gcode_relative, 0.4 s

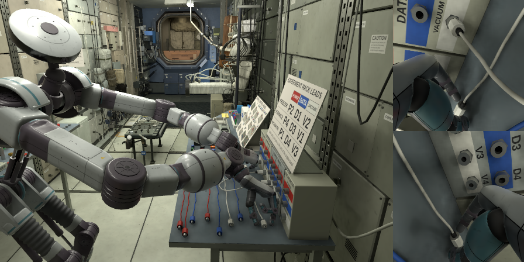R 948 -196 19, 2 -65 -76, 100 3 0, 18, tips 21 31 153, 22 85 155, 8 55 93. L 938 255 19, -1 64 -77, -100 -2 0, 18, tips 21 -31 153, 23 -85 155, 8 -54 93. Base. Camera 746 -1047 653, -5 95 -32, 100 5 -1

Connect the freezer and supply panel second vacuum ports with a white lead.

T1 G91 G1 X0.7 Y-0.2 Z0.3 A0.0 B0.0 C0.0 S9.3
T1 M100 (thumb) 0.9 6.2 0.0
T1 M100 (index) 1.3 -6.8 0.1
T2 G91 G1 X1.6 Y1.7 Z-0.4 A-0.3 B0.4 C-0.5 S7.7
T2 M100 (thumb) -0.2 -7.3 0.0
T2 M100 (index) 0.6 7.3 0.1
